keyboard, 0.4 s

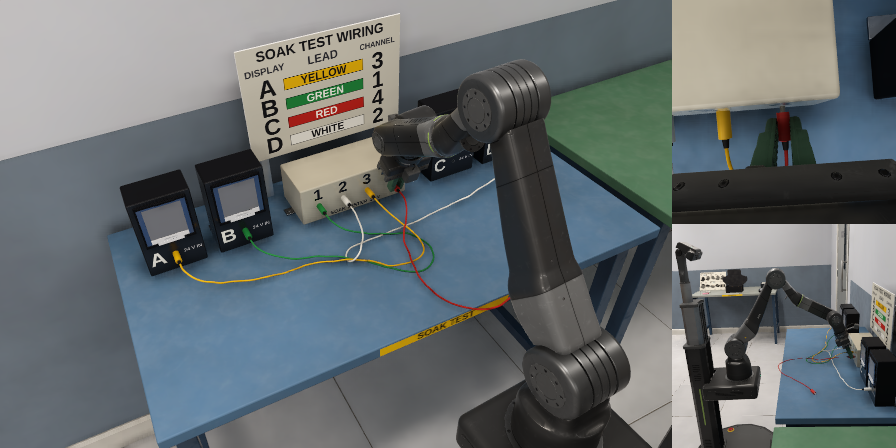R 100 828 1111, -17 92 36, 90 0 43, 12. Base. Camera 881, -3 65 76, 100 5 0

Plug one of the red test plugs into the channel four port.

> a5 r1 w10 x12
